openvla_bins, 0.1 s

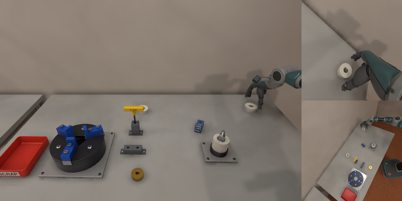R 525 0 949, 3 84 55, -9 -54 83, 93, tips 15 -7 124, 24 101 126, 6 101 126, -10 40 66, -22 39 60. Base. Camera 590, -2 -84 -55

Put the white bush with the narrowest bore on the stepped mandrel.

127 134 134 128 128 128 204 128 133 128 128 123 128 128 124 128 128 128 128 128 128 128 128 128 128
